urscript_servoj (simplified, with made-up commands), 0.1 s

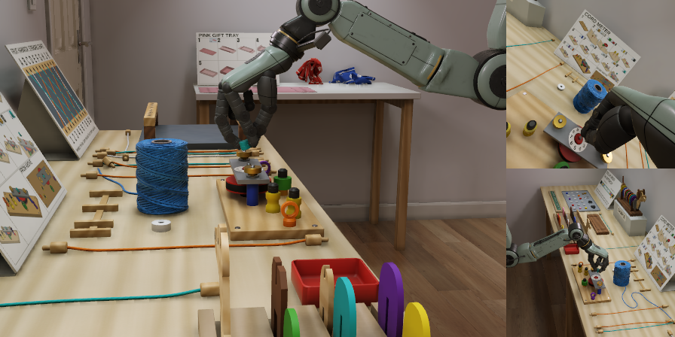R joints -4 8 109 5 -81 -7, 612 69 119, 0 0 -100, 98 20 0, 0, tips 16 48 146, 27 47 145, 9 71 152, -14 52 67. Torso joints 705. Camera 514 1228 318, 7 -97 -21, -100 -8 1
servoj([-0.0622, 0.1472, 1.9096, 0.0839, -1.4169, -0.1242])
rq_move(255)
set_thumb([0.016, 0.048, 0.146])
set_index([0.027, 0.047, 0.145])
set_middle([0.009, 0.071, 0.152])
set_ring([-0.014, 0.052, 0.067])
set_torso([0.705])

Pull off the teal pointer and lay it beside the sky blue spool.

set_thumb([0.023, 0.068, 0.138])
set_index([0.027, 0.047, 0.144])
set_middle([0.006, 0.048, 0.139])
set_ring([-0.014, 0.052, 0.068])
